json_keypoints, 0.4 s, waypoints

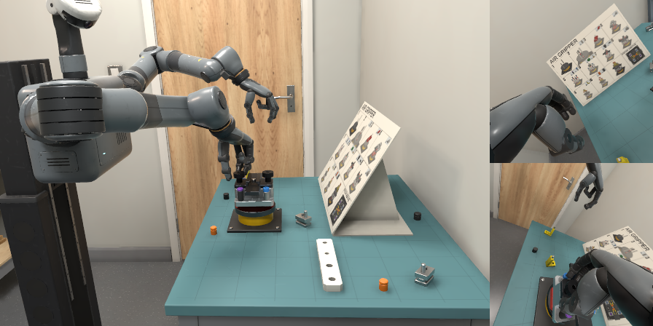R 460 -33 144, 0 -1 -100, 50 87 -1, 39, tips 17 20 124, 26 74 124, 6 75 125, -13 40 67. L 515 290 224, 0 0 -100, -100 1 0, 41, tips 17 -18 124, 26 -76 125, 6 -76 125, -13 -40 66. Base. Camera 594 -1046 467, -10 95 -28, 99 9 -6
{"right": {"points": [460.1, -32.7, 263.7, 445.3, -58.9, 143.9, 474.6, -7.9, 143.5], "thumb": [17.3, 19.6, 123.5], "index": [26.0, 74.3, 124.4], "middle": [5.6, 75.4, 124.9], "ring": [-13.1, 40.1, 66.6]}, "left": {"points": [514.6, 289.6, 343.6, 484.4, 289.9, 223.5, 545.6, 289.5, 223.8], "thumb": [16.8, -18.1, 123.8], "index": [26.2, -75.6, 124.6], "middle": [5.6, -75.8, 124.8], "ring": [-13.1, -40.0, 66.3]}, "base": [0.0, 0.0, 0.000]}

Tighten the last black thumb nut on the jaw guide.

{"right": {"points": [468.4, -29.6, 264.0, 454.0, -55.2, 144.1, 482.9, -5.4, 143.8], "thumb": [17.4, 20.0, 123.4], "index": [25.8, 74.3, 124.4], "middle": [5.6, 73.0, 124.6], "ring": [-13.1, 40.1, 66.7]}, "left": {"points": [514.1, 288.5, 345.0, 484.2, 289.0, 224.9, 545.1, 288.5, 225.2], "thumb": [16.9, -18.1, 123.9], "index": [26.2, -75.5, 124.6], "middle": [5.6, -76.3, 124.8], "ring": [-13.3, -40.2, 66.0]}, "base": [0.1, 0.0, -0.002]}
